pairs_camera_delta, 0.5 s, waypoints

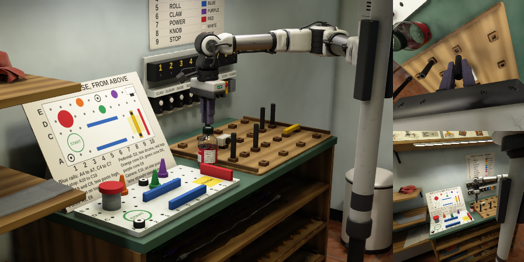R 33 -35 1796, 0 97 26, -61 -20 76, 15. Base. Camera 568, 1 -96 -27

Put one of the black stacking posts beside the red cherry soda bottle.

position x=-67 y=+19 z=-86 rotation rx=+0.3 ry=+20.5 rz=+5.8 grip=-15
